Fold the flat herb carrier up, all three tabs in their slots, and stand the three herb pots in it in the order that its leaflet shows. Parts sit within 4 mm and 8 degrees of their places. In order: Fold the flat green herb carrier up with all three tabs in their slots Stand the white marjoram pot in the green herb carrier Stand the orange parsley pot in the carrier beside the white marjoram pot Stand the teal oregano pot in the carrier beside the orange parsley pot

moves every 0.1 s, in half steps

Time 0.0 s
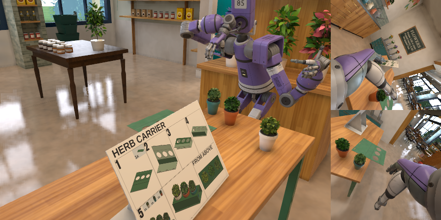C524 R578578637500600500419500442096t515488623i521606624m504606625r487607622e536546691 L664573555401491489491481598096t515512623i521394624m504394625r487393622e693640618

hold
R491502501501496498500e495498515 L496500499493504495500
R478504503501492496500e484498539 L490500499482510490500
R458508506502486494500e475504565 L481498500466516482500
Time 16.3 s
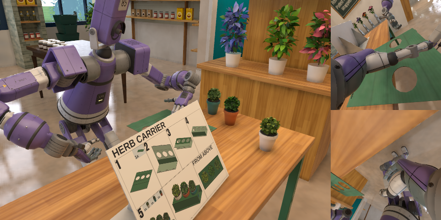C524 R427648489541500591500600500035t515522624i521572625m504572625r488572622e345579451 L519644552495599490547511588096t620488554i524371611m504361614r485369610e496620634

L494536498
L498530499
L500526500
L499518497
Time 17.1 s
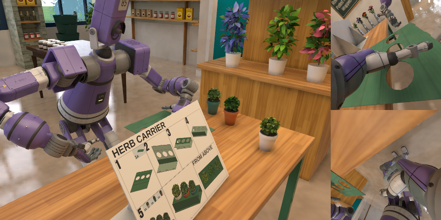C524 R427648489541500591500600500035t515522624i521572625m504572625r488572622e345579451 L514652546494599489547513587096t620488554i524368609m504358612r485368609e494624631

L456504438i502494494m501511509r499501502e513526458
L452506430i500499499m501514510e512532447
L451506428i499502501m501515509r500501501e512530443
L451508430i499503502m500512507r500500499e511530438
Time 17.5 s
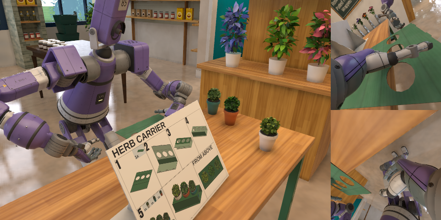C524 R427648489541500591500600500035t515522624i521572625m504572625r488572622e345579451 L505651531494599488547514587096t620488554i525368609m504362615r484369611e496630621

L453510435i499501501m500508504
L459510443m500506502
L467510455m500503501
L477508469i500500499m501500500
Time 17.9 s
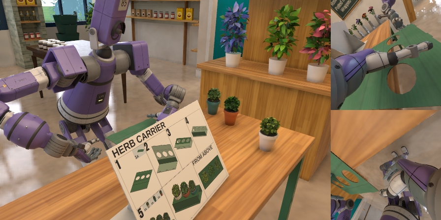C524 R427648489541500591500600500035t515522624i521572625m504572625r488572622e345579451 L496651519494599488547514587096t620488554i524369610m504363614r484369610e497635610

L486498485m501498500
L497484497m502501503
L500470500i500499500m501502504
L500462500m500500501
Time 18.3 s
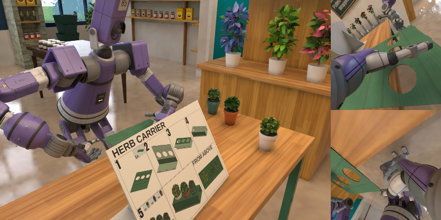C524 R427648489541500591500600500035t515522624i521572625m504572625r488572622e345579451 L495648517495599490547511588096t620488554i524369610m505362616r484369610e499635606

L506462502500498500500m499499498
L518466504500496500500
L545478511500490500500e511488504
L574492520500484500500m500499499e506488519
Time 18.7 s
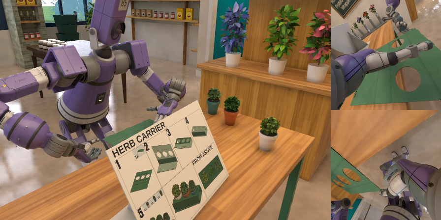C524 R427648489541500591500600500035t515522624i521572625m504572625r488572622e345579451 L500641518496599490543511589096t620488554i524369610m504361614r484369610e503633605

L589502525499482502500
L593504524497480501500
L589504523498480499500
L584504521498482499500
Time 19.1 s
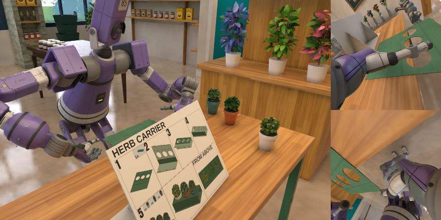C524 R427648489541500591500600500035t515522624i521572625m504572625r488572622e345579451 L520641524496599488530513595096t620488554i524369610m504361614r484369610e504629611

L564504516498486499500
L543502511500492500500
L520500505501496498500
L506500502501498498500
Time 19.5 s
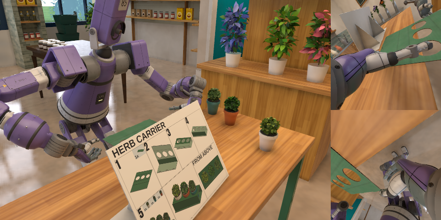C524 R427648489541500591500600500035t515522624i521572625m504572625r488572622e345579451 L530641526497599487523514596096t620488554i524369610m504361614r484369610e506628612

hold
hold
R510500508t500503500i500498500m500498500r500497500 L500512500500502500500
R520500515500498500500t500506500i500496500m500496500r500495500 L502524501500504500500
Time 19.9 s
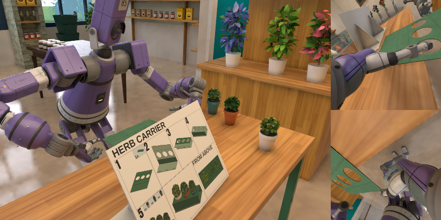C524 R428648490541500591500600500033t515523624i521571625m504571625r488571622e345580450 L530643526497599487524513596096t620488554i524369610m504361614r484369610e505628612

R527500524500496500500m500496500r500495500 L506534502500504500500
R530500530t500505500i500496500m500496500r500495500 L506538502500504500500
R530500530t500504500i500496500m500496500r500495500 L504536501
R525500526t500504500i500496500m500496500r500495500 L502528501500502500500
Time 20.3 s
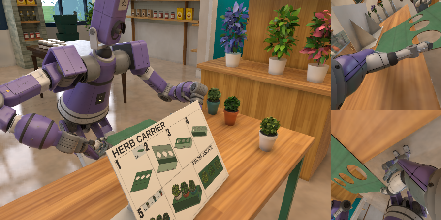C524 R434648496540500592500600500021t515529624i521565625m504566625r488564622e349585448 L531651527496599487526514596096t620488554i524369610m504361614r484369610e503629612

R520500522t500504500i500496500m500496500r500495500e520510490 L500522500
R517500519t500504500i500496500m500496500r500495500e516506491 L500520500
R511498510t500504500i500496500m500496500r500495500 L498518499i500499499m499504504r501500500
R503500503t500505500i500496500m500496500r500495500 L498514499i501497497m499507506r501501501
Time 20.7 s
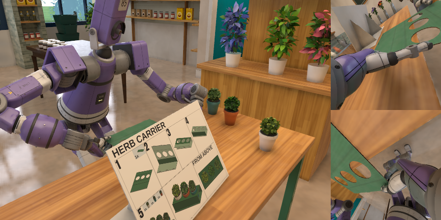C524 R437648499540500592500600500012t515534625i521561625m504561625r488558622e352586447 L531653527496599484526517595096t620488554i524368609m504357611r484368609e502631613

Rt500505500i500496500m500496500r500495500 Li501496496m499510508r502502502
Rt500505500i500495500m500496500r500494500 L498512499509500499500i501494494m499513509r502503503
Rt500505500i500495500m500495500 Li501494494m499514510r502504504
Rt500505500i500495500m500495500r500499500 Li500497497m498516510r501504503
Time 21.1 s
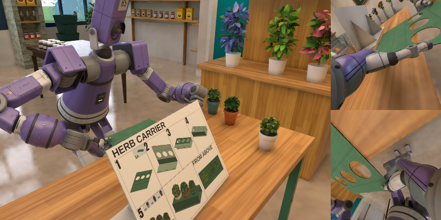C524 R437648499540500592500600500002t515539625i521555625m504556625r487553622e352586447 L531652526497599483526517595096t620488554i525365607m504359613r485369611e502631613

Rt500500499i500495500m500495500r500500499 Li500502501m498516510
Rt500504499i500498500m499500500r500498499 Li499503502m498516509r500501499
Rt502520492i499491496m500497498r501496498 Li500502501m498516509r499498497
R503494499504500506500t504537482i499483491m501493495r501495498 Li500498498r499497496
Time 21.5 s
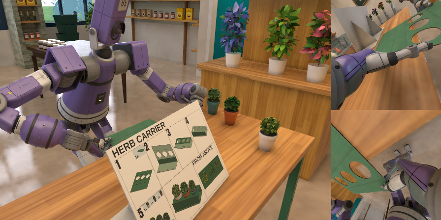C524 R437648499540500592500600500000t515540625i521553625m504554625r488553622e352586447 L531652526497598483526518595096t620488554i524370611m504361614r485369610e501631613

R503486499509500510500t506545472i498476486m501488493r501493497 Li501493494m499514508r499497498
R501478498514498515500t506543473i500475486 Lr500499500
R501472498520498522500 Li501494494m500514508r500501502
R504466495525500526500t506541474 Li500502501m500514509
